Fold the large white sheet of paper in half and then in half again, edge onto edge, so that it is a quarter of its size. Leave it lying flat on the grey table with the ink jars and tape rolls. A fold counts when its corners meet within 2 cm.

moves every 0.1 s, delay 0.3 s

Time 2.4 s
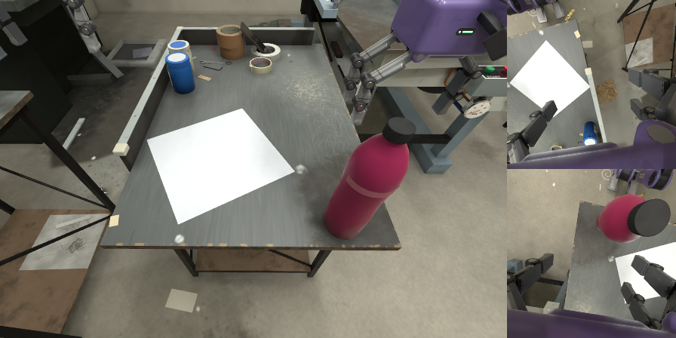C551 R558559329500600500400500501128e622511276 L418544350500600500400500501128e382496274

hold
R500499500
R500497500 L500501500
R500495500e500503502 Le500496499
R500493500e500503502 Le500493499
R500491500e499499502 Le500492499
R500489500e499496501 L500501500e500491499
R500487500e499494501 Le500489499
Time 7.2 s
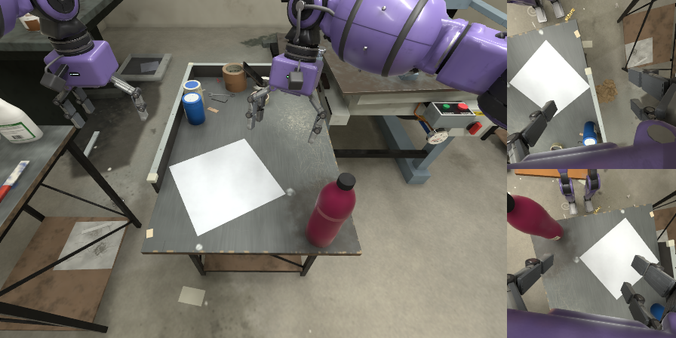C551 R511601356487595472412501547128e578540317 L418590363500600500400500501128e386506288

R464540513505517490500e449502505
R469535514508515491500e452501502
R474528516509513492500e458500498
R478520516510512493500e463499498
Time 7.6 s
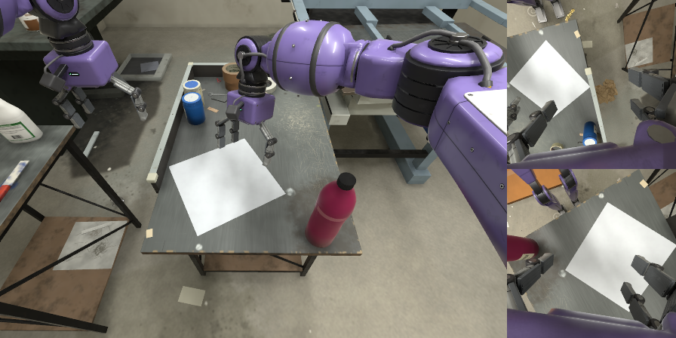C551 R491622361493596473430514570128e552542321 L418590363500600500400500501128e386505288

R482515515510510495500e470499497
R486510513509507496500e477498497
R490505511507505498500e484498498
R494504506504503499500e491499498
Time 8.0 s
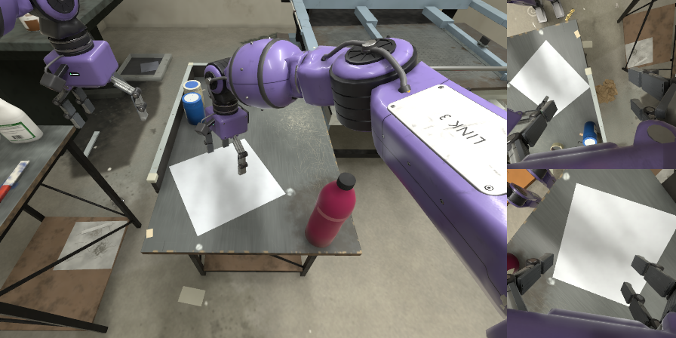C551 R480634367501599485447513584128e534543320 L418590363500600500400500501128e386505288

R497500504
hold
hold
hold
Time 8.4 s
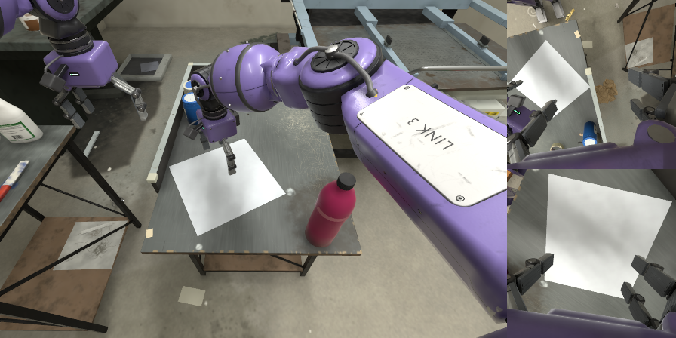C551 R476636371503600493453507588128e529543319 L418590363500600500400500501128e386506288

L500501500500501500500
L499506498500503501500
L499514495500507503500
L499522491500511505500e497511501
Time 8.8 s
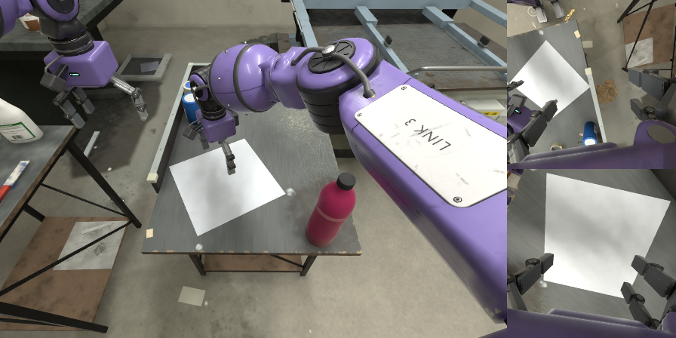C551 R476636371503600493453507588128e529543319 L418590363500600500400500501128e386506288

L499529488500516507500e495517501
L499534486500520508500e494519500
L501538484501524508500e495519501
Re502501501 L504541481501527508500e494523499
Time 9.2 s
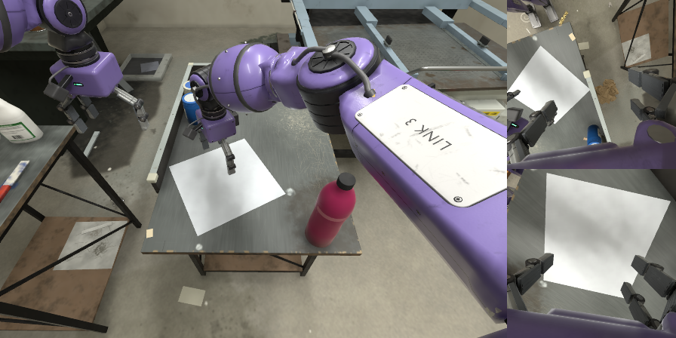C551 R476636371503600493453507588128e529543319 L417598360494600500401494514128e385510289

L509540479502530507500e492526496
L513539478503533506500e492528495
L518538476503535505500e492528493
L524534475504535504500e491528491
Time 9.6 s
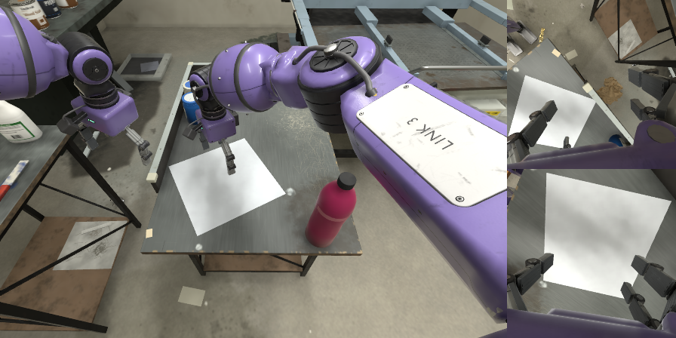C551 R476636371503600494453507588128e529542319 L418615352483598506416482551128e382520288

L529528474506535502500e491526489
L533524471507534501500e490528486
L535513474508532499500e490524484
L537509473508530498500e491522484
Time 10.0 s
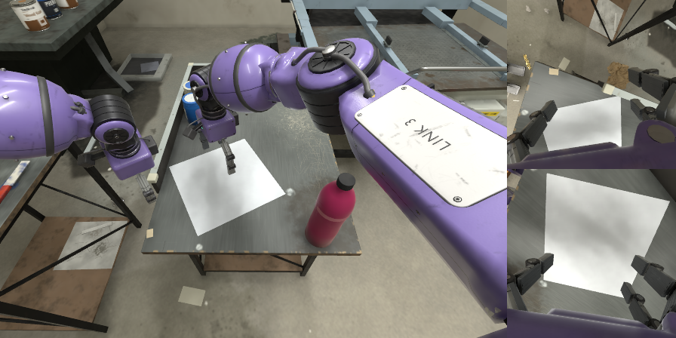C551 R476636371503600494453507588128e529543319 L428631342482596521456473585128e378533285

L536504473509527498500e492519485
L534498476509524497500e493516485
L531496478508521497500e493515485
L526493481507517497500e495512487
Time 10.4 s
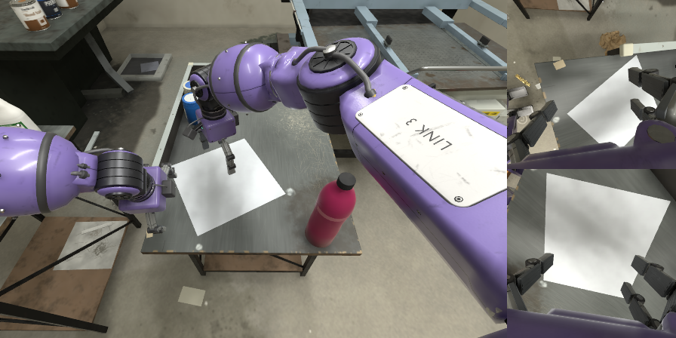C551 R476636371503600493453507588128e529543319 L444637329498592538500462592128e375543278

L521493485506512497500e496509490
L514494490505508498500e496506492
L508496494503505499500
hold
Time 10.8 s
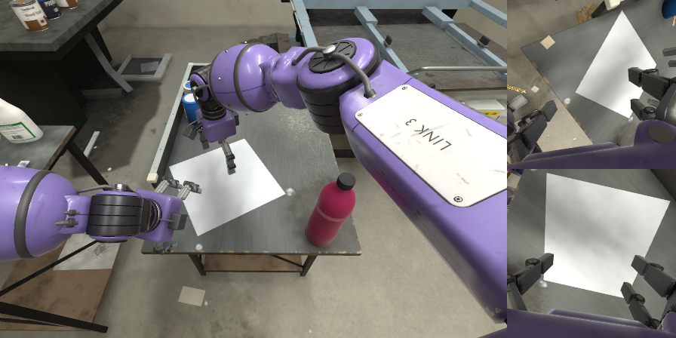C551 R476636371503600493453507588128e529543319 L457634320514587548525450583128e372548273

hold
hold
R500505500500500500460 L502515482505500498460
R499510499500500500460 L505529465510500496460
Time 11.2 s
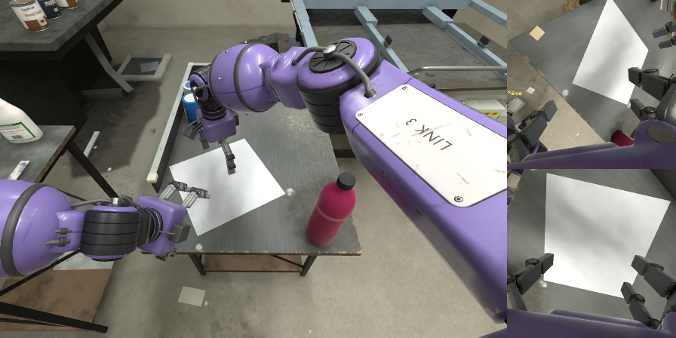C551 R476636371503600493453507588128e529543319 L460633318518585550530447579128e372549271

R499512498500500500460 L506533458512500495460
R498511499 L505532458513500495500
R499512500 L506532458513500495500
R500511500501500500460 L506532458512500495460e505539457
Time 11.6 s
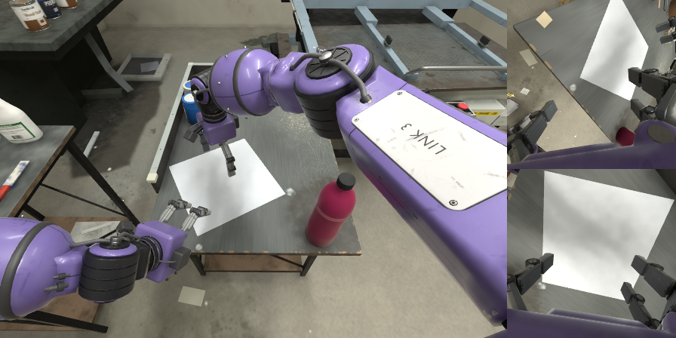C551 R476639371503600493453507588128e528545319 L461643306522577560527436572128e371562262

R500511499501500500460 L506532458512500495460e508536458
R499512499500499500460 L506530461511500496460e510531461
R499511500500499500460 L504518476507500498460
R499511500500500500460 L501505492502500499460
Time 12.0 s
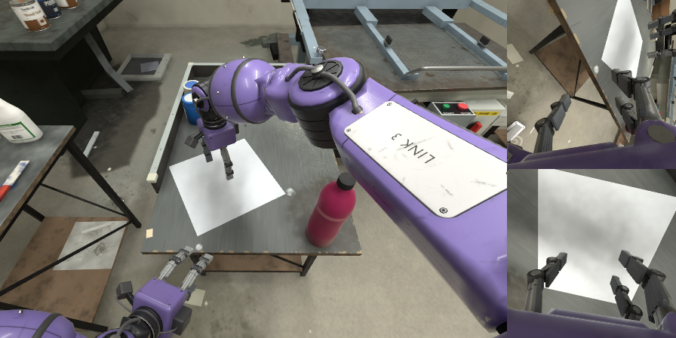C551 R476644371503600494453507588088e527549318 L464657288527563573522422559065e372579242

R500513500500500500460 L500500501500500500464
R499512499500500500460
R499511500
R499512499
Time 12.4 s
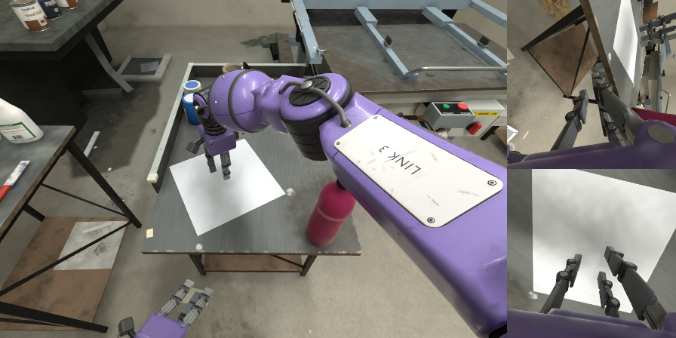C551 R475650370503600494452507587022e523554316 L465662281528557577520418554000e374584236

R500511500 L500500500
R500510500
R499511500
R499511501
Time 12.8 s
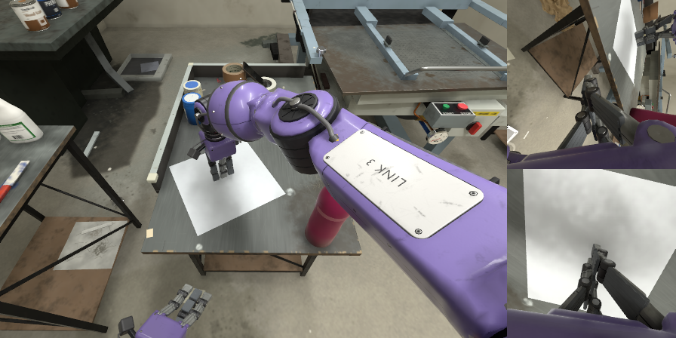C551 R475655370503600494452507588000e520558313 L465662281528557577520418554000e374584236

R499511500
R501510500
R501508499
hold
